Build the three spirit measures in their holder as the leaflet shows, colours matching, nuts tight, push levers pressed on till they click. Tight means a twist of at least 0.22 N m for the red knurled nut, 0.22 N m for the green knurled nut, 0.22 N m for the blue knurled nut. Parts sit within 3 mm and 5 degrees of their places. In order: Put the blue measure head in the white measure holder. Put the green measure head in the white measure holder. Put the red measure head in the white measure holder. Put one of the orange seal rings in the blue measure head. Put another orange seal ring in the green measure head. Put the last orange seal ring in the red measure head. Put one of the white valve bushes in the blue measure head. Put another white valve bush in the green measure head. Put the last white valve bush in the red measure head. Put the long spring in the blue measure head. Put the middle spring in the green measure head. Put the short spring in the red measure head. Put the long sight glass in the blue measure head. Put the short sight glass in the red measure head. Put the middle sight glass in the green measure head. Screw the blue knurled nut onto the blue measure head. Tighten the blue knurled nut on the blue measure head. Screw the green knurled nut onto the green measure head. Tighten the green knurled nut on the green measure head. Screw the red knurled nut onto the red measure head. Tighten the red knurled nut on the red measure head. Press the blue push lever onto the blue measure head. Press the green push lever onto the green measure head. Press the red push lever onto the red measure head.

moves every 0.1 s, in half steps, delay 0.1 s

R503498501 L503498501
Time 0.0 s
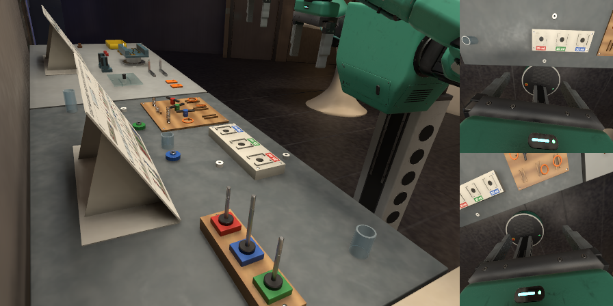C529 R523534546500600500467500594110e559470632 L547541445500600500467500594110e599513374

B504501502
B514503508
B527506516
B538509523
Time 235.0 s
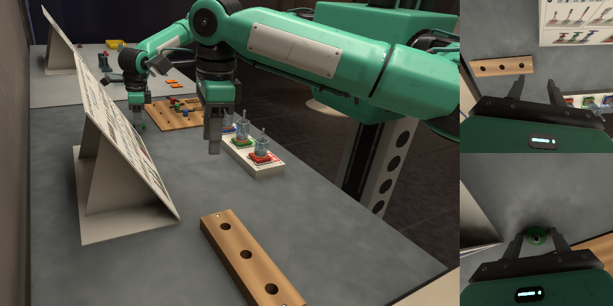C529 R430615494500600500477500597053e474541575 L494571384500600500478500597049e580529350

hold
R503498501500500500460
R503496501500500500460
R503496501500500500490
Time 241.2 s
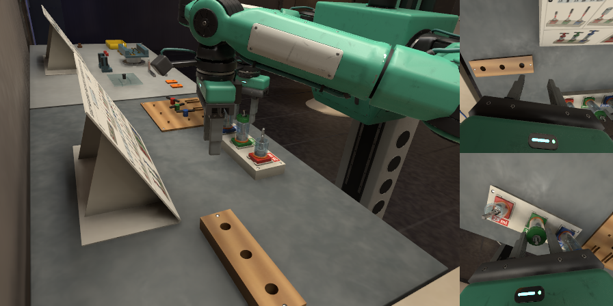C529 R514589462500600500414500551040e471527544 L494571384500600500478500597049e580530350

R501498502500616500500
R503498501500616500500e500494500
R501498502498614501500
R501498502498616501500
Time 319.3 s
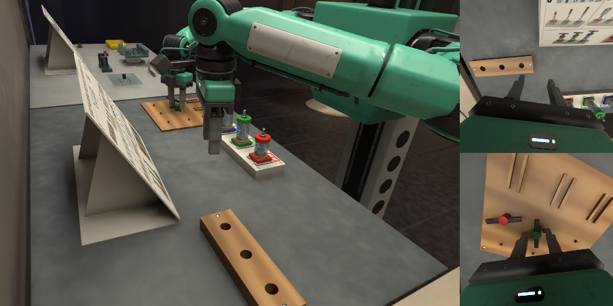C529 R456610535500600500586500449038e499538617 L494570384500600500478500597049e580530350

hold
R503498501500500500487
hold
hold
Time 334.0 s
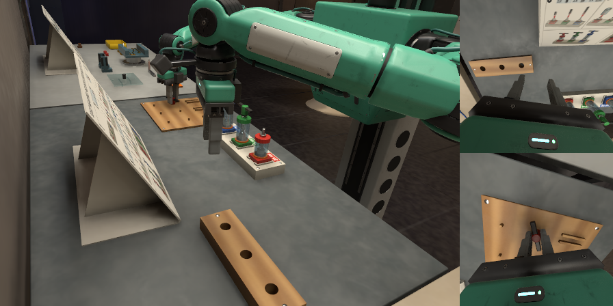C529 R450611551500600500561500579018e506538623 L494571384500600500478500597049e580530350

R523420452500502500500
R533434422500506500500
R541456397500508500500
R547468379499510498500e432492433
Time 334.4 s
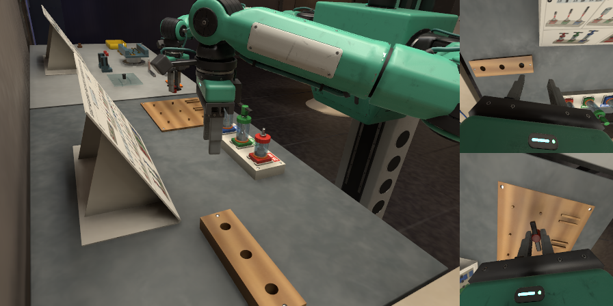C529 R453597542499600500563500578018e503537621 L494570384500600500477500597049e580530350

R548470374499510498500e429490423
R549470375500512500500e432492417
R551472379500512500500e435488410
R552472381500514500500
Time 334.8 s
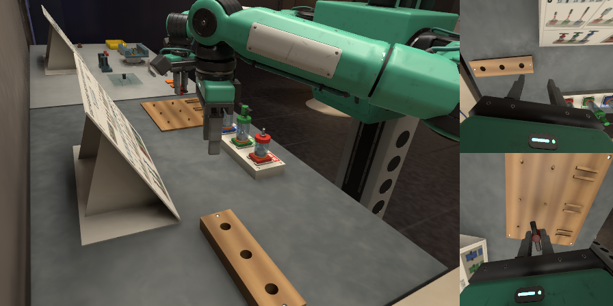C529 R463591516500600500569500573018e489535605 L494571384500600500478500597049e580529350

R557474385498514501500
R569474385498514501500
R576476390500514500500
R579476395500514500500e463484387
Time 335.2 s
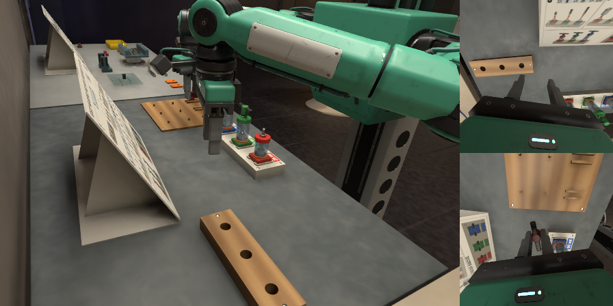C529 R476585491500600500576500565018e477533584 L494571384500600500478500597049e580530350

R584474399497514499500e472480386
R588474406497514499500e480478388
R593474410500514500500
R595474413500512500500
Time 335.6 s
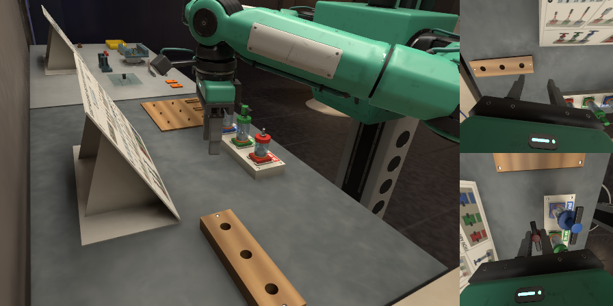C529 R493580469500600500582500557018e471528559 L494571384500600500478500597049e580530350

R596474415499512498500
R597474417497510499500
R593478422498508501500
R576504436
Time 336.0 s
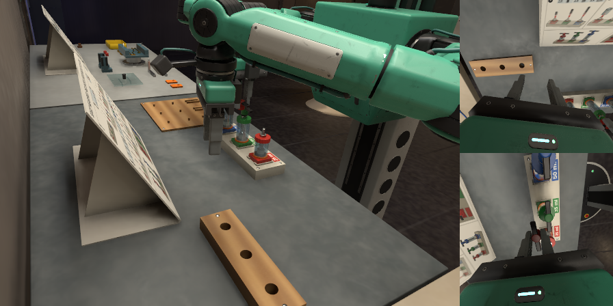C529 R513575451500600500587500549018e472524533 L494571384500600500478500597049e580530350

R555530456499502498500
R529542478499502498500
R510536497
R502522503
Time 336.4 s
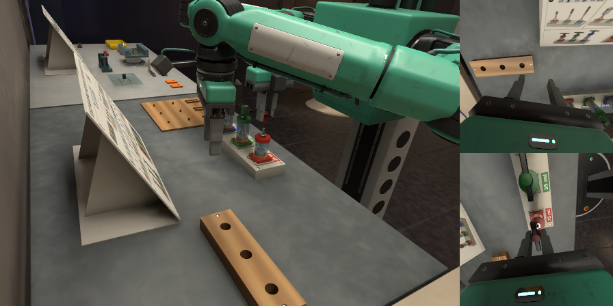C529 R526579440500600500588500547018e475525518 L494571383500600500478500597049e580530350

hold
hold
hold
hold
R501498502
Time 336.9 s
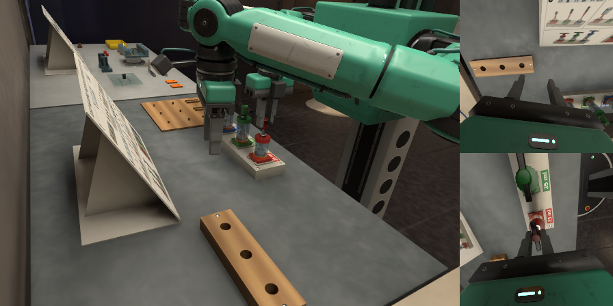C529 R526582440500600500588500547018e475527518 L494571384500600500478500597049e580530350

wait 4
R500498504
R499498505
hold
hold
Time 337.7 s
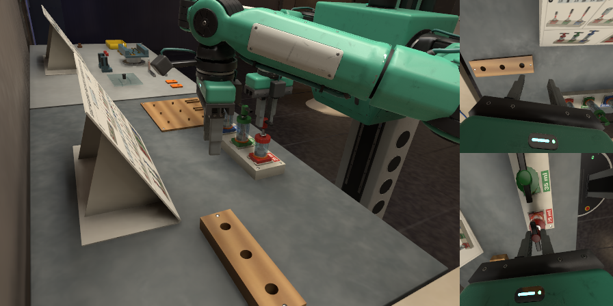C529 R525582441500600500588500547018e475527518 L494571384500600500478500597049e580530350

hold
R504500502500502500500
R504500502500504500500
R504500502500504500500
hold
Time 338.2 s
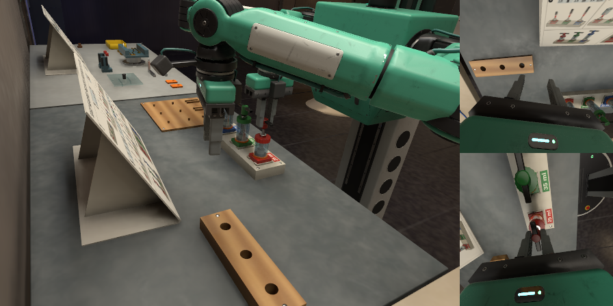C529 R526583441500600500589500546018e475527518 L494571384500600500478500597049e580530350

R502502503
R501502502
R501502502
hold
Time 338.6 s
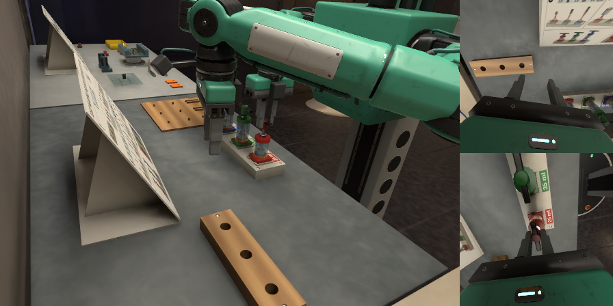C529 R526583441500600500589500545018e475527518 L494571384500600500478500597049e580530350

R501502502
R501504502
R502506503
R502506503
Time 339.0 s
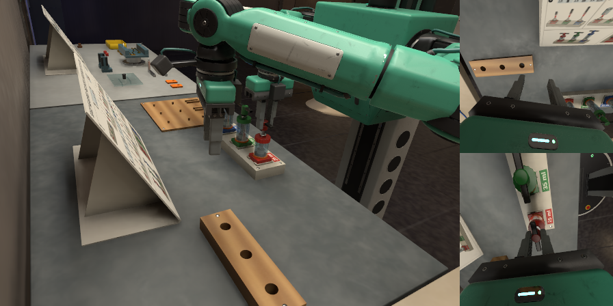C529 R526584441500600500589500545018e475528518 L494571384500600500478500597049e580530350

R501504502
hold
hold
hold
R501504502e500498500
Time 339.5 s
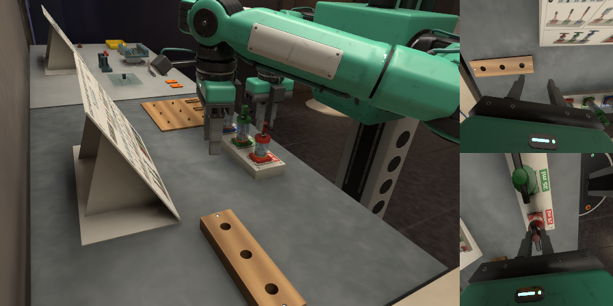C529 R526585441500600500589500545018e475528518 L494571384500600500478500597049e580530350

R501508502
R501510502
R502508503
R502510503
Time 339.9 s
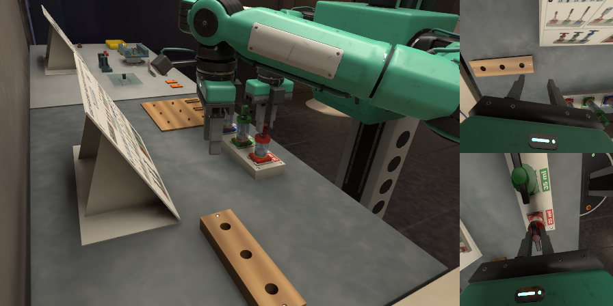C529 R526586441500600500589500545018e475528517 L494570384500600500478500597049e580529350

R502512503
hold
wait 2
R502506503500500500515
R502502503500500500513
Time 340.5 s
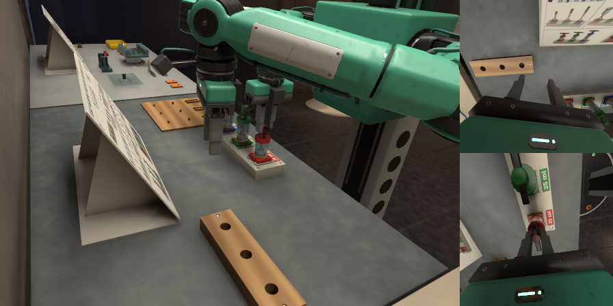C529 R526587441500600500589500545018e475528518 L494571384500600500478500597049e580529350

hold
hold
hold
hold
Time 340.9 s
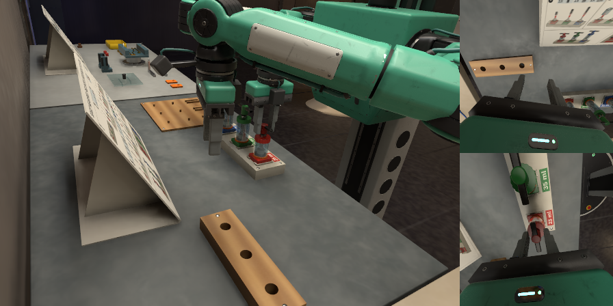C529 R526587441500600500589500545031e475529518 L494571384500600500478500597049e580529350

R501498502
hold
R501496502
R501480502
R500458504
R494432517
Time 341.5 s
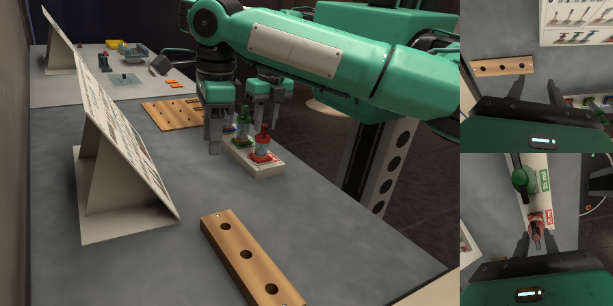C529 R526584441500600500589500545031e475528518 L494571384500600500478500597049e580529350

R485420534500500500529
R469434565
R453460593
R442480611
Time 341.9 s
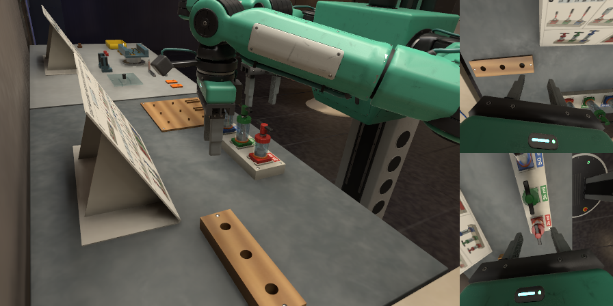C529 R521570450500600500589501545060e473521526 L494571383500600500478500597049e580529350

R438488616500498500500
R440494615e503512642
R439496617e515512647
R439496617502498499500e526516645
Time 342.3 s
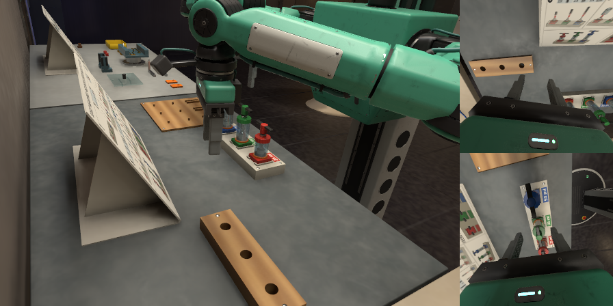C529 R508568474500600499589501546060e471522555 L494571384500600500478500597049e580529350

R439496617e536520644
R440492615e546518633
R439490613e555516623
R445490607
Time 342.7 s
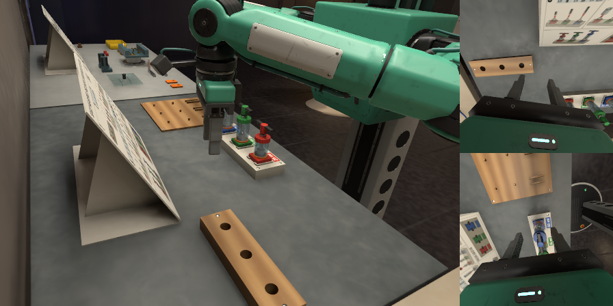C529 R494567499500600499588500547060e479525586 L494571384500600500478500597049e580530350

R454494595501498502500
R467498570
R480498544
R492498521
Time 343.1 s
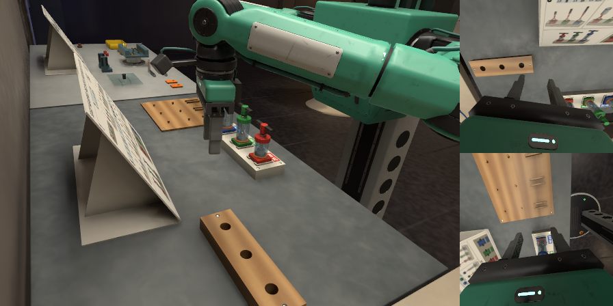C529 R485566516500600499588501548060e491529607 L494570384500600500478500597049e580529350

hold
hold
R502498499
hold
hold
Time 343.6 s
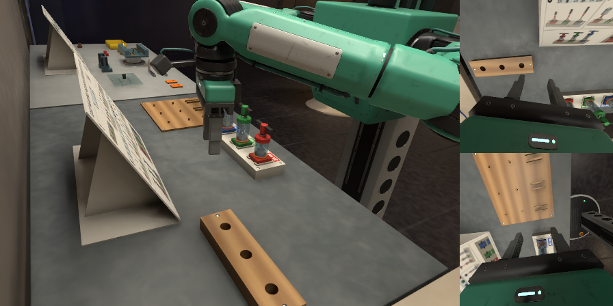C529 R484566518500600499588500548060e492529609 L494571384500600500478500597049e580529350

hold
hold
R503498498
hold
R503498498
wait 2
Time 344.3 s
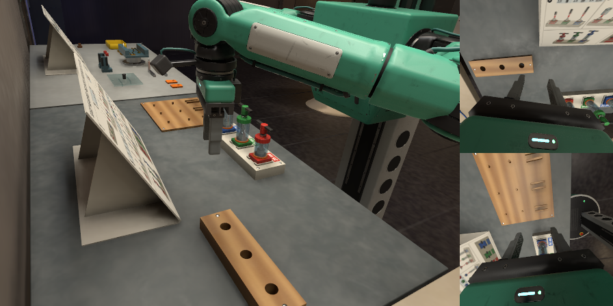C529 R485566518500600500588500548060e492529609 L494571384500600500478500597049e580529350

hold
hold
hold
hold
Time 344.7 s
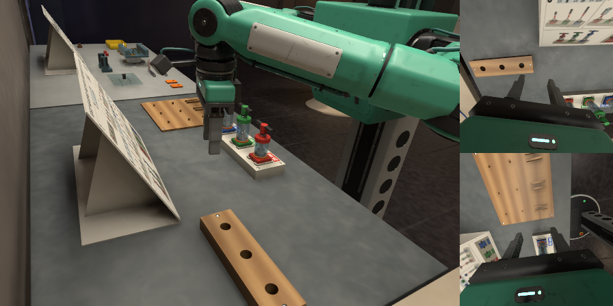C529 R485566518500600500588500548060e492529609 L494571384500600500478500597049e580529350

hold
hold
hold
hold
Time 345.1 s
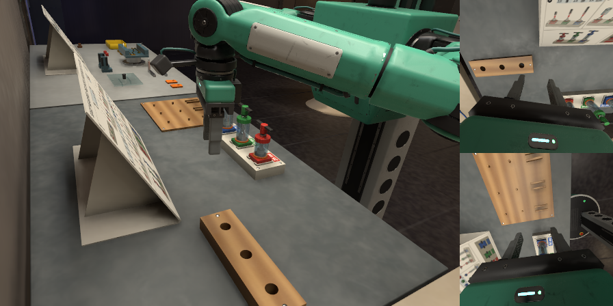C529 R485566518500600500588500548060e492529609 L494571384500600500478500597049e580529350

done
